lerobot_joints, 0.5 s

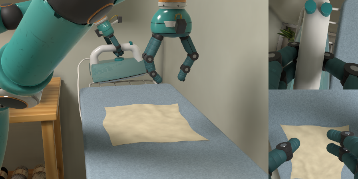R joints 79 139 -41 110 -52 96 53, 311 -477 1065, 0 0 -100, -71 71 0, 40, tips 0 -29 145, 12 28 146, -12 28 146. L joints 129 32 -80 45 -82 68 -84, 738 -18 1001, 40 -29 -87, -59 -81 0, 0, tips 0 4 143, 12 -8 146, -12 -1 143. Torso joints 376. Camera -306 -798 1245, 79 53 -30, 56 -83 0
{"right_j1.pos": 79.3, "right_j2.pos": 139.0, "right_j3.pos": -41.5, "right_j4.pos": 110.5, "right_j5.pos": -51.6, "right_j6.pos": 95.8, "right_j7.pos": 52.8, "right_grip.pos": 31, "right_thumb_x.pos": 0.0, "right_thumb_y.pos": -28.7, "right_thumb_z.pos": 145.2, "right_index_x.pos": 11.5, "right_index_y.pos": 27.9, "right_index_z.pos": 146.2, "right_middle_x.pos": -11.5, "right_middle_y.pos": 27.9, "right_middle_z.pos": 146.2, "left_j1.pos": 128.8, "left_j2.pos": 32.1, "left_j3.pos": -80.0, "left_j4.pos": 45.1, "left_j5.pos": -81.5, "left_j6.pos": 68.1, "left_j7.pos": -84.2, "left_grip.pos": 0, "left_thumb_x.pos": 0.0, "left_thumb_y.pos": 4.5, "left_thumb_z.pos": 143.1, "left_index_x.pos": 11.5, "left_index_y.pos": -7.7, "left_index_z.pos": 145.6, "left_middle_x.pos": -11.5, "left_middle_y.pos": -1.4, "left_middle_z.pos": 143.2, "t1.pos": 376.0}

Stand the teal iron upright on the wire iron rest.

{"right_j1.pos": 79.5, "right_j2.pos": 139.1, "right_j3.pos": -41.7, "right_j4.pos": 110.7, "right_j5.pos": -51.5, "right_j6.pos": 95.7, "right_j7.pos": 52.8, "right_grip.pos": 32, "right_thumb_x.pos": 0.0, "right_thumb_y.pos": -29.1, "right_thumb_z.pos": 145.2, "right_index_x.pos": 11.5, "right_index_y.pos": 28.3, "right_index_z.pos": 146.2, "right_middle_x.pos": -11.5, "right_middle_y.pos": 28.3, "right_middle_z.pos": 146.2, "left_j1.pos": 129.1, "left_j2.pos": 32.5, "left_j3.pos": -80.0, "left_j4.pos": 46.0, "left_j5.pos": -81.6, "left_j6.pos": 68.5, "left_j7.pos": -83.7, "left_grip.pos": 0, "left_thumb_x.pos": 0.0, "left_thumb_y.pos": -11.5, "left_thumb_z.pos": 135.1, "left_index_x.pos": 11.5, "left_index_y.pos": 12.3, "left_index_z.pos": 135.6, "left_middle_x.pos": -11.5, "left_middle_y.pos": 10.6, "left_middle_z.pos": 137.2, "t1.pos": 376.0}
